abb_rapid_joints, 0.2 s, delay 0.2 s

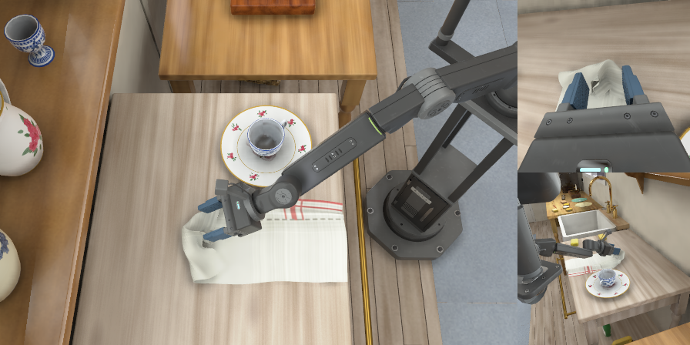R joints 19 72 51 -119 13 -55, 735 -266 70, 77 -47 -44, -52 -85 0, 54. Camera 862 46 1039, -27 -30 -92, -72 70 -2
MoveAbsJ [19.1,71.7,51.0,-119.0,12.6,-54.8], vmax, fine, tool0;
g_MoveTo 54.4;

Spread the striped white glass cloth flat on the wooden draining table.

MoveAbsJ [18.0,68.0,56.0,-111.3,14.5,-60.6], vmax, fine, tool0;
g_MoveTo 59.4;
